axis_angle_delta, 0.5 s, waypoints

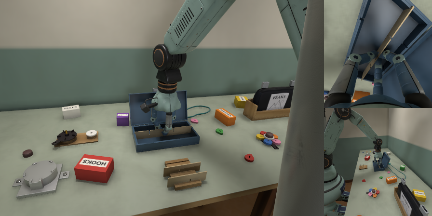R 424 110 27, 2 1 -100, 100 -7 1, 0, tips 0 -9 146, 5 4 146, -5 4 146. Base. Camera -95 313 386, 84 -31 -44, -33 -94 4

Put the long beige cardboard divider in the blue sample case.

position: 0.0 0.0 -0.1; gripper: 1.8; thumb: 0.0 -1.0 0.0; index: 1.0 0.5 0.0; middle: -1.0 0.5 0.0
base: 0.1 0.0 0.0
